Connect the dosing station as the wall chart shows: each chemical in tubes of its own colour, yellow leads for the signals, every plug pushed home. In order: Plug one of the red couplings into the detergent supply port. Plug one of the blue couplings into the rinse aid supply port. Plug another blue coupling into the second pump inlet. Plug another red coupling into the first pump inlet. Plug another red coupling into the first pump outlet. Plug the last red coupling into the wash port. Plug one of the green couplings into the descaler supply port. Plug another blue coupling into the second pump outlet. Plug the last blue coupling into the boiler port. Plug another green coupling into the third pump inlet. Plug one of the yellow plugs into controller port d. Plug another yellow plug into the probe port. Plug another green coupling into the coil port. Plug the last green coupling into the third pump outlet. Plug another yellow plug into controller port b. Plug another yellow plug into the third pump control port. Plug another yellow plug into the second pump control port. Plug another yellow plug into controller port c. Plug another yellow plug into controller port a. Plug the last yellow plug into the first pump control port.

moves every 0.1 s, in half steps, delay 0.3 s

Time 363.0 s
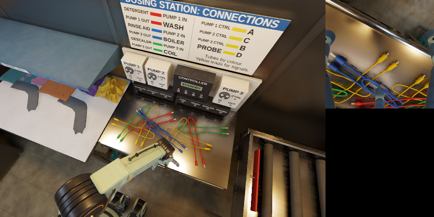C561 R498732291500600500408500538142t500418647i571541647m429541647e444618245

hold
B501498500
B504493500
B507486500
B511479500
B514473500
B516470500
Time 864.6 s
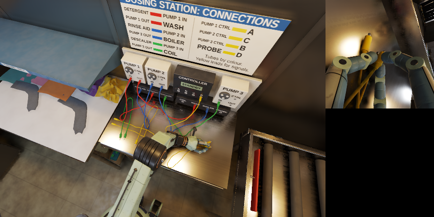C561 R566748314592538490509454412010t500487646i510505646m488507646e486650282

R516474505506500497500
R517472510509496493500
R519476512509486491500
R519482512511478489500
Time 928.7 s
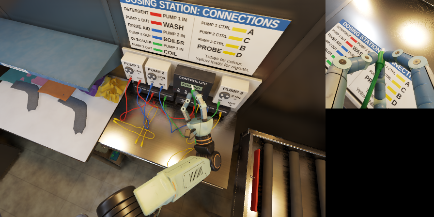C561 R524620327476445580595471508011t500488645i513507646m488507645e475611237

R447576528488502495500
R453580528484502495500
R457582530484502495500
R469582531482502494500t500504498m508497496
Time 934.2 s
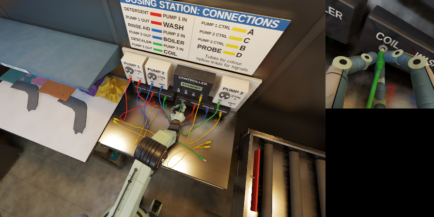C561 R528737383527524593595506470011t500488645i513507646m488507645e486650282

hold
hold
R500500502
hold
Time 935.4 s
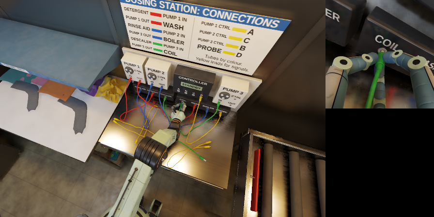C561 R529737385527524593595506470009t500489645i512507645m489506645e486651283

R503502512
R503502512
R505502514
R506502519
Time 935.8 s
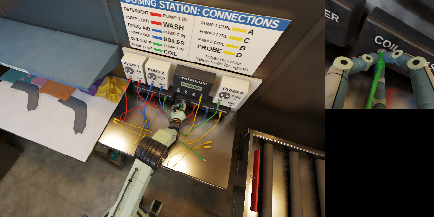C561 R529737386527524593595506470008t500490645i511507645m489506645e486652283

R506500519
R504500518
R505500516
R505500514
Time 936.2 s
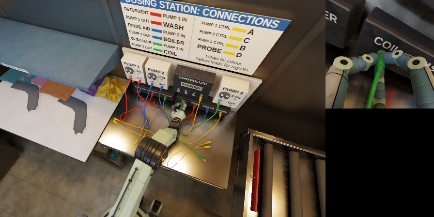C561 R529737387527524593595506470008t500490644i511507644m489505645e486653284

hold
hold
R501500508t500522486i473483478m529485477
R500500504t500516490i479487485m523488484
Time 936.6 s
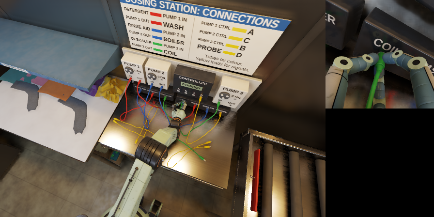C561 R530737388527524593595506470008t500490644i511507644m489505645e486653284

R498500502t500511495i486491492m516492491
R498502498t500508496i489493494m512494493
R498502498t500506497i492494496m510495495
R498500498t500504498i495496497m507497497
Rt500502499i497497499m504498498
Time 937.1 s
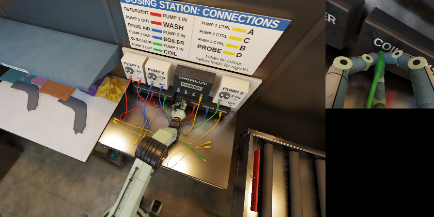C561 R529737388528524593595506470009t500489645i511508644m488506645e486653284

R498500498
Rt500501499i498498499m503499498
hold
Rt500501500i498498499m503499499
R501494494t500501500i499499500m501499500
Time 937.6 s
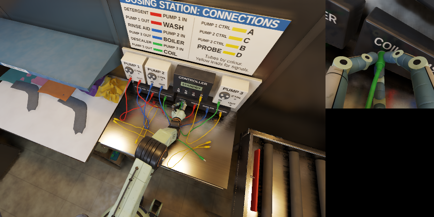C561 R529737387527524593595506470012t500488646i513508646m487506646e486652284

R503488488t500499500i501500500m499500500
R506480482t500497500i503502500m498501500
R508474479500502500500t500495500i505503500m498502499
R506466472493504507500i503502500
R503462468487504517500t500497500m499501499
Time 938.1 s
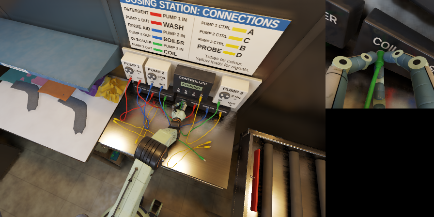C561 R529736386527524593595506470015t500486646i513508646m484508647e486651283

R501456462482508523500t500497500i501500500m499501500
R500450454480510526500m499501500
R499446442478514526500i501500501
R498446434478518522500t500499501i501500501
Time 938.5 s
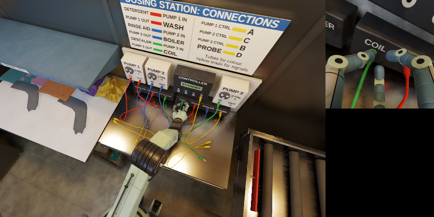C561 R531728379528532591594512467022t500482646i517510646m483509646e485642277

R500448430478522520500
R502452428478524518500m500501500
R506456424481526516500
R509464420481528512500
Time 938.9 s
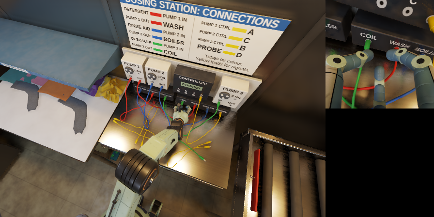C561 R530717366530550581586523454025t500480647i518511647m482510646e478626264

R513472421481530510500
R515480423481532512500
R519490423481532512500
R522498428481530510500
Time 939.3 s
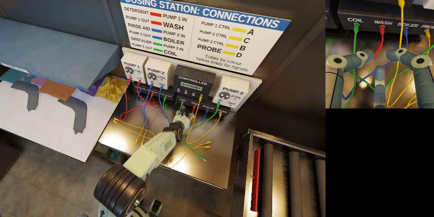C561 R532708348539564566572523435025t500479647i518510647m482511646e470615251

R526504434481530508500
R528510436481532508500
R527520440481532508500
R529526440479534506500
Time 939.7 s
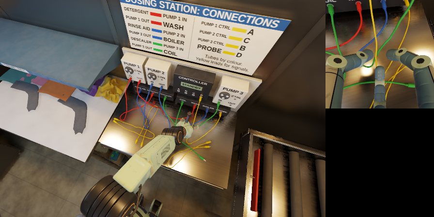C561 R537707331546576547553519417025t500479647i518510647m482511646e466611243

R529530446480532504500
R530534452480532502500
R530540456478532500500
R527544460478530498500
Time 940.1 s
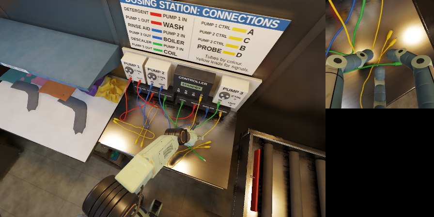C561 R543711316550583524530509405025t500479647i518510647m482511646e467611243

R525548464478528496500
R525550470476528496500
R524552476476528494500
R522554480477528490500
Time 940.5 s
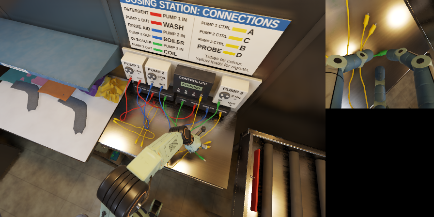C561 R549721306553585498507494400025t500479647i518510647m482511646e472615250

R517550483477524488500
R513548487477520486500
R511544491481516488500
R508540495487512491500
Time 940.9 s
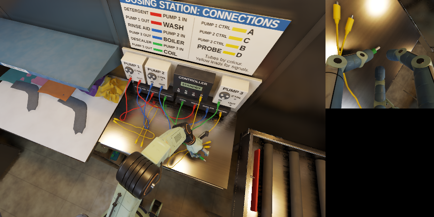C561 R554732300554580472485477404025t500479647i518510647m482511646e480625261

R506534497492506495500
R502528498494502499500
R500516500
R500506500500500502500
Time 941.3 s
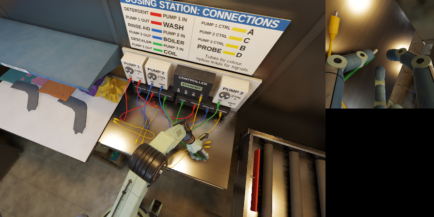C561 R556741297556571457473466410025t500479647i518510647m482511646e485636271

hold
hold
R498508502500502500500
R498518502
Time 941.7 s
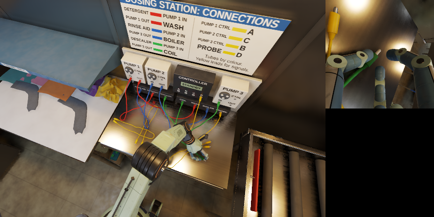C561 R557744297555571455472465411025t500479647i518510647m482511646e487639274

R498520502500502500500
R498516502
R498512500500502500500
R498508500
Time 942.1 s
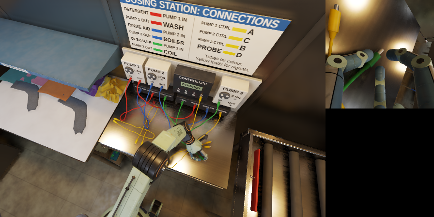C561 R556746297554571454471464411025t500479647i518510647m482511646e487641274

hold
Rt500499500
hold
Rt500498500
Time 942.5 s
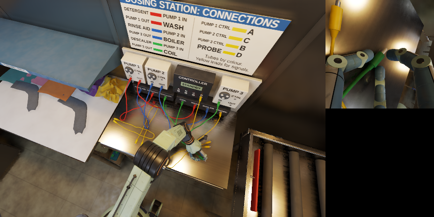C561 R556748298554571454470465411025t500480647i518510647m482511646e488643276

Rt500504500i495497500m503498500
R500502500
Rt500504500m503498500
R502502502t500504500i496498499m504498500
R502504502i498499500m504498500
R500504500t500501500i497498499m502498499
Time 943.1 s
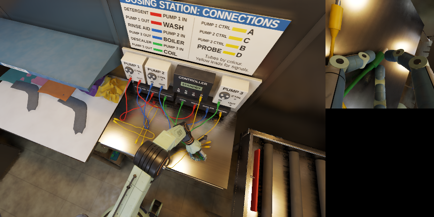C561 R556749297554571454470465411018t500483646i514508647m484509646e488643276

Rt500503498i494497497m506495496
Rt500504497i493496496m507494495
Rt500506497i493496496m508493495
Rt500506498i495497498m507494497
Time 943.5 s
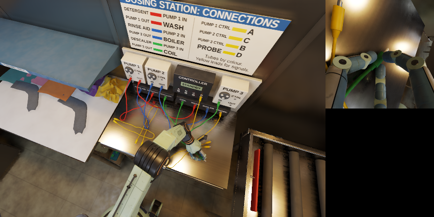C561 R556749298554571454470465411013t500486646i511506646m486509647e488643276

Rm506494497
R500500500
R502494502502496498500
R504486504502490498500
R503482508502484498500
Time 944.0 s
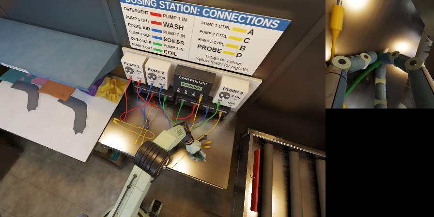C561 R556749298554571454470465411010t500486646i508505645m487509646e488643276

R505484512500476498500i499500499m506493496
R510484519500470498500
R514486523500466498500
R518488526502466498500t500506497m506492496
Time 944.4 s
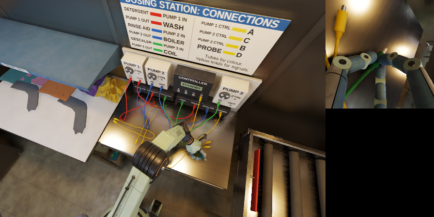C561 R557747299558571459476466409008t500486646i506503644m487509646e486640274

R522492528502466498500
R524494530500464500500
R524496530500464500500
R520500526500466500500i500500501m505491496
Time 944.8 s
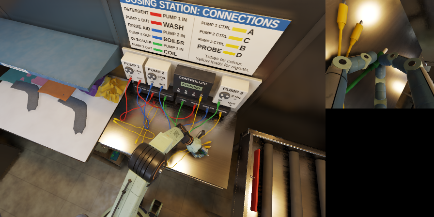C561 R560744304567570474498467406008t500486646i505504643m487509646e485636272

R516504521498468500500
R511504517498472502500i498498499m506492496
R507506511498478502500
R505506506500484502500i499499499m506493496
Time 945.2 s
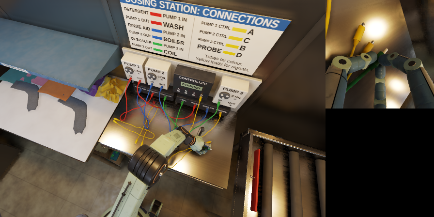C561 R565743311571570492523466409008t500486646i505504643m487508646e486634269

R506506504500490502500
R504502504
hold
hold
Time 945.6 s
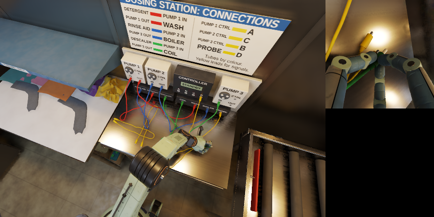C561 R567744314571570503538465414007t500486646i505503643m487508646e487634268

hold
hold
R498506500499500488500t500505498m504494497
R496510500498500478500t500502499m502498499
R494512499498500472500t500499500i501501500m499501500
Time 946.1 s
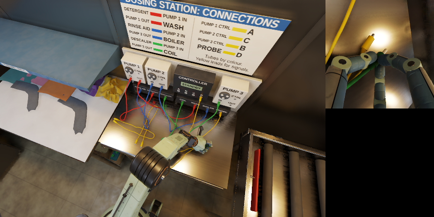C561 R567744315571571505540465415007t500486646i505503643m487508646e487634268

R494512499501500468500t500498500i502501500m498501500
R494514501501500468500
R496514502499500470500
R498514502498500474500
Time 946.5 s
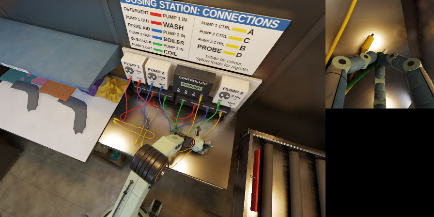C561 R567746314580560504535459416008t500486646i505503643m487509646e487637271

R500512500500500480500
R500508500i496498499m502499500
Ri495497498
R502504498500500500500i494497497
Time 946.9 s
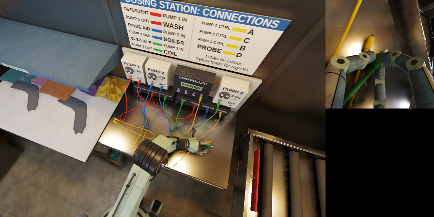C561 R566747315591541504525452416014t500484646i510505645m485509646e486645278

Ri493497497
Ri492497496
Rt500502500i499501500m499500500
Rt500502500i498500500m503498499
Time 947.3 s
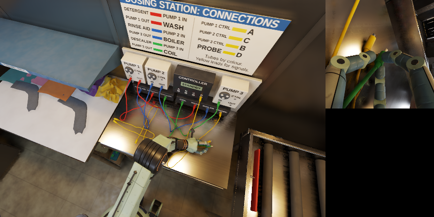C561 R566748315593537504523452416014t500484646i511505645m486509646e487647280

Rt500505498i495498498m507496497
Rt500505497i493496497m509495496
Rt500505497m508495496
Ri492496497
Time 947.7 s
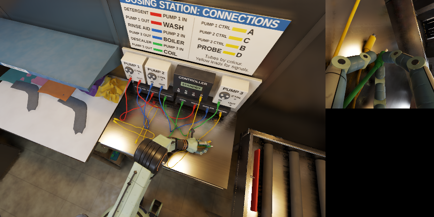C561 R566748315593537505523452416013t500485646i511506645m486509646e487647280

hold
R502502500
hold
hold
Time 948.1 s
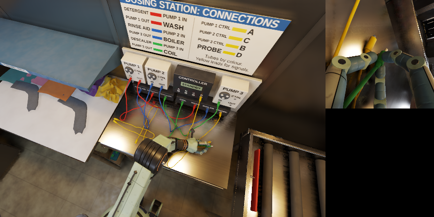C561 R566748315593537504523452416011t500487645i512506645m488508646e487647280

hold
R504502498
R506502497t500503499i494498498m505496498
R508502497t500499500i499501499m501499499
